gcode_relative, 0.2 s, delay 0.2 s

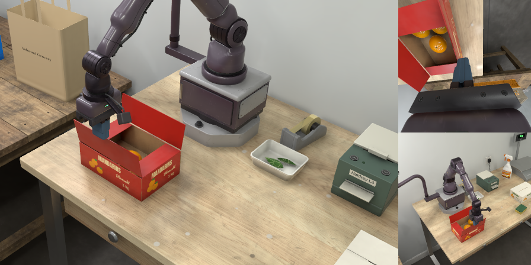R 431 -47 178, 0 0 -100, 100 0 0, 0. Camera 1145 745 951, -66 -47 -59, -62 78 6

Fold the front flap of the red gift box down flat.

G91 G1 X-13.1 Y-0.6 Z-12.9 A0.0 B0.0 C0.0 S1.4
